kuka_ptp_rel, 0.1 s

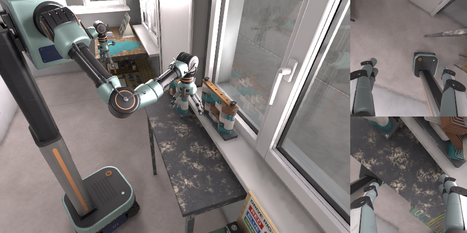R joints 8 46 98 46 -103 70, 451 -458 195, 2 -1 -100, 44 -90 2, 126, tips 0 -73 146, 12 73 147, -12 73 147. L joints 5 23 112 25 -115 99, 423 326 174, 0 0 -100, 0 -100 0, 126, tips 0 75 145, 12 -74 147, -12 -74 147. Torso joints 942. Base. Camera -112 -1030 782, 51 59 -62, 76 -65 0

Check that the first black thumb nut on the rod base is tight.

R: PTP_REL {A1 -2.86, A2 2.77, A3 0.76, A4 2.90, A5 2.60, A6 0.88}
L: PTP_REL {A1 0.01, A2 -0.04, A3 0.01, A4 -0.05, A5 -0.03, A6 -0.01}
